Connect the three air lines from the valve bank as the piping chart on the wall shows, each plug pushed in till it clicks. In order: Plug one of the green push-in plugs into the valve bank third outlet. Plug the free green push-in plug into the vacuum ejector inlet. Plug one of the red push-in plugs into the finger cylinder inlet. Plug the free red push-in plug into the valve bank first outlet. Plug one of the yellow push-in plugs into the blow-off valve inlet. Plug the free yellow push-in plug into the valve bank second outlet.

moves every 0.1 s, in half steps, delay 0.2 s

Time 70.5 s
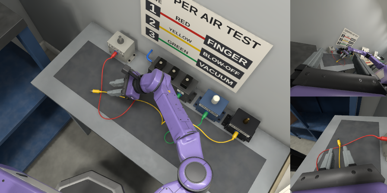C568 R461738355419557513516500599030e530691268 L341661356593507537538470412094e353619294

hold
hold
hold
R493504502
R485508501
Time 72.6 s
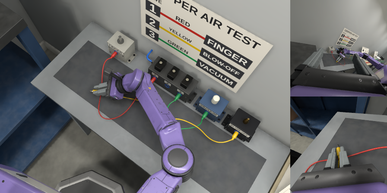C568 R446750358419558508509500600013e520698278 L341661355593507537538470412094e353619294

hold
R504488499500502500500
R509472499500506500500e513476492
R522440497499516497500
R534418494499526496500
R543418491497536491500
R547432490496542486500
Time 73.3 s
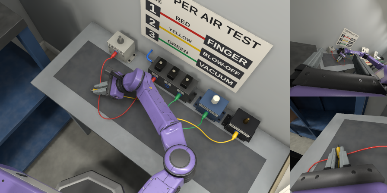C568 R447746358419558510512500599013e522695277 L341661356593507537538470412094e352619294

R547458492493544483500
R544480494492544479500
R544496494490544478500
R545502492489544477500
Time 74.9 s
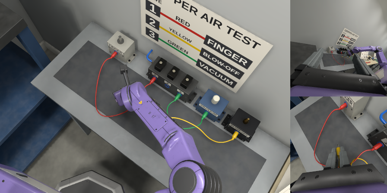C568 R476736352477586546589500545013e523651260 L341661356593507537538470412094e353619294

R548500489508550501500e442438491
R548500489512550502500e434440495
R546500488515550501500e431446498
R546500488517550499500e453462497
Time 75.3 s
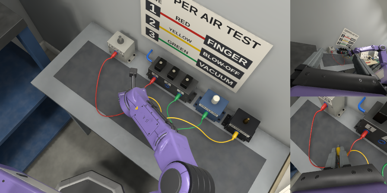C568 R483737350490585552598500518013e516642258 L341661356593507537538470412094e353619294

R544498489520548498500e485486495
R543498491524548497500e515506494
R544496494527546496500
R544494494527546494500
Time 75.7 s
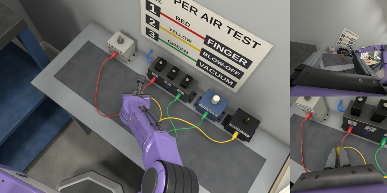C568 R490737348506580560600499491013e508635258 L341661356593507537538470412094e353619294

R545494492528544492500
R545494492526544492500
R546500494525544489500
R550504502521542488500
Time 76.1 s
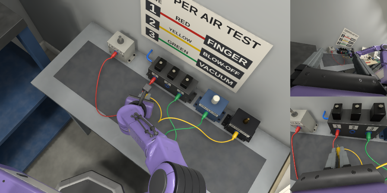C568 R498736347524571566594500467013e512638257 L341661356593507537538470412094e353619294

R554514516516534489500
R554524528513526492500
R546526534e493528540
R535524533505508497500
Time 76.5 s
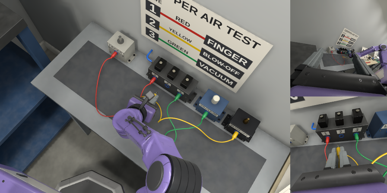C568 R505737347543561567584500446013e510640262 L341661355593507537538470412094e353619294

R520516521
R509508511
R503502503
hold
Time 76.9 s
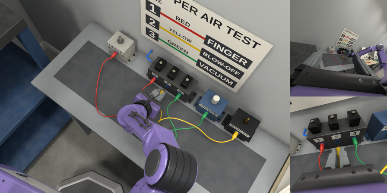C568 R512741352549558566580500440013e509644268 L341661356593507537538470412094e353619294

hold
R506500506
R510500514
R515500520
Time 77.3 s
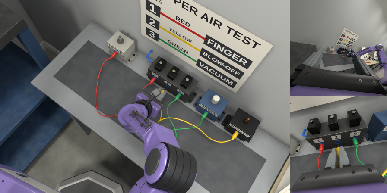C568 R512741352549557566580500441013e510645268 L341661356593507537538470412094e353619294

R516500520
R516498520
R515500520
R515500520
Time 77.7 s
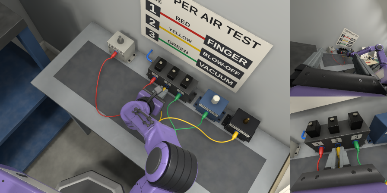C568 R514741355549557566580500440013e510646269 L341661356593507537538470412094e353619294

R516500520503502499500
R513500517
R515500518
hold
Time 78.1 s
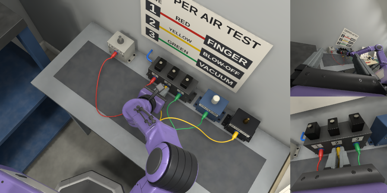C568 R515741357548558566580500440013e511647269 L341661355593507537537470412094e353619294

R512500515
R503500503500500500500
R499500497
R497500495
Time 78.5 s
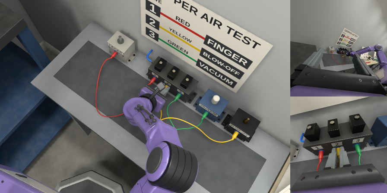C568 R516741358549558565580500440013e511647269 L341661355593507537537470412094e353619294

R497500497500500500500
hold
R497498497
hold
